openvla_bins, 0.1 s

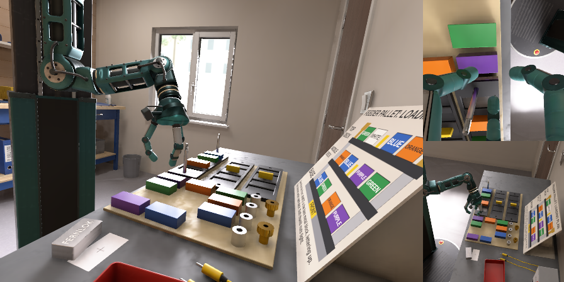R -121 45 598, -11 98 18, -57 -21 79, 50, tips 0 -33 153, 29 17 152, -28 16 153. Base. Camera 235, 10 -98 -17

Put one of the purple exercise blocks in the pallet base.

130 132 122 129 125 127 86 128 128 128 128 128 128 128 128 128 128 128 128
